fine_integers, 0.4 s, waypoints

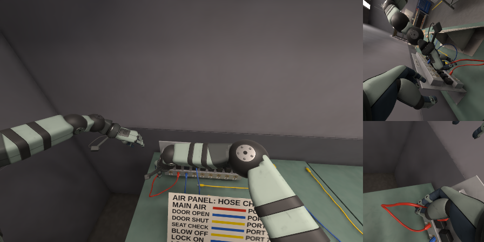R 472 160 1015, -19 2 -98, 84 53 -15, 0, tips 13 35 105, 20 42 106, 5 39 106, -8 35 50. L 523 265 1163, 31 -13 -94, 0 99 -14, 26, tips 13 -13 104, 13 -66 106, 5 -37 62, -8 -34 55. Base. Camera 143 13 1595, 81 9 -58, 11 -99 0
47241,15985,101484,-14455,-25904,1158,0,1298,3508,10484,2015,4214,10551,487,3941,10601,-834,3505,4953,52320,26538,116331,-343,28243,-1937,2558,1259,-1311,10442,1264,-6567,10556,538,-3689,6226,-839,-3368,5521,0,0,0

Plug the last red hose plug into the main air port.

47371,15883,103074,-12561,-28136,1099,0,1287,4189,10269,1903,3975,10465,457,3541,10397,-831,3507,4946,52332,26527,116328,-343,28243,-1934,2595,1262,-1286,10458,1262,-6585,10531,538,-3630,6165,-842,-3383,5480,-5,-4,0
